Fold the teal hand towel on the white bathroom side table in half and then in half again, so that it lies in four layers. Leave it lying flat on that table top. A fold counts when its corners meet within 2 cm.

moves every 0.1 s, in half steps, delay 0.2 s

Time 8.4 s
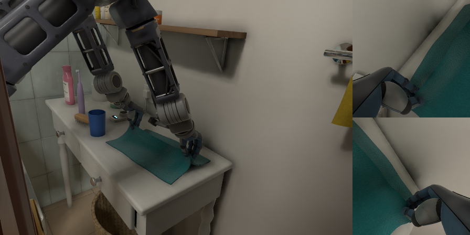C523 R520600409502600501563498577001t515537602i517552606m504550606r490544602e465484371 L470600456501600501427502432002t512477604i518462604m503462606r489461603e413482429

R495492491499500503500i500480492m501489495 L495492493498502501500
R488486481498500505500 L492486484494504502500
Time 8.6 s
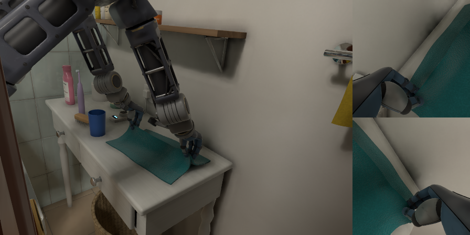C523 R519600408502600501563498577001t514537602i516552606m503549606r490543602e465484371 L470600456501600501427502432002t512477604i518462604m503462606r489461603e413481428

R480474465496502506500 L487476471489508504500
R472466451495502508500 L481466460486510508500
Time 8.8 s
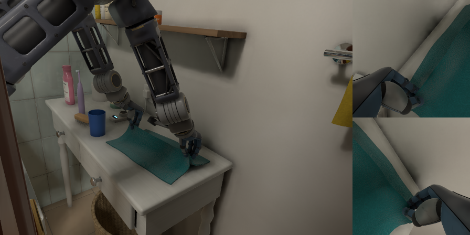C523 R519598407500600501563500577001t513537602i514552606m503549606r490543602e465483369 L469598454501600499426500433002t512477604i518462604m503462606r489461603e412480427

R466460440494500511500t503522488m501489495e488460425 L478460453485510510500
R463460433494500511500 L475460445485510510500
